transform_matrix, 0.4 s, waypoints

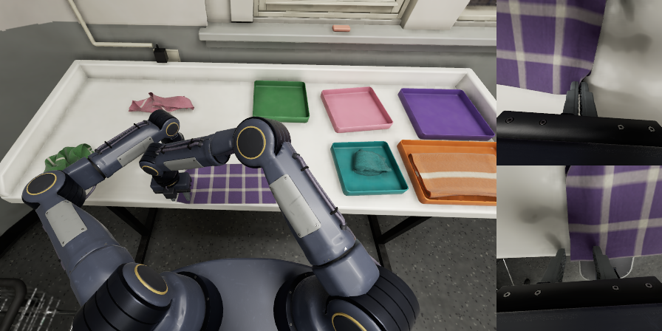R 399 234 21, 0 -4 -100, 3 -100 4, 41. L 530 230 20, 0 -9 -100, -3 100 -9, 2. Base. Head 0 56. Camera 45 3 747, 56 0 -83, 0 -100 0
right matrix: 0.999 0.033 -0.002 0.399 0.033 -0.999 -0.041 0.234 -0.004 0.041 -0.999 0.021; gripper: 0.041
left matrix: -0.999 -0.032 0.002 0.530 -0.032 0.996 -0.087 0.230 0.000 -0.087 -0.996 0.020; gripper: 0.002
base: 0.000 0.000 0.000
head: 0.001 0.979

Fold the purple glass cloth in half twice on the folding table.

right matrix: 0.999 0.033 -0.002 0.400 0.033 -0.999 -0.038 0.235 -0.004 0.037 -0.999 0.017
left matrix: -0.999 -0.032 0.003 0.530 -0.032 0.996 -0.087 0.232 0.000 -0.087 -0.996 0.019; gripper: 0.001
head: 0.000 0.979
